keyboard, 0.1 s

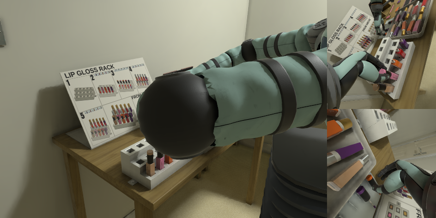R -7 423 917, -28 93 25, -66 0 -75, 25, tips 13 21 105, 18 58 105, 3 59 105. L -9 363 610, 0 100 -3, 33 -2 -94, 10, tips 13 -27 105, 18 -49 106, 3 -50 105. Base. Camera 466, 0 37 93, 100 0 0

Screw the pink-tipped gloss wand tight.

R> x1 L> e10 x10
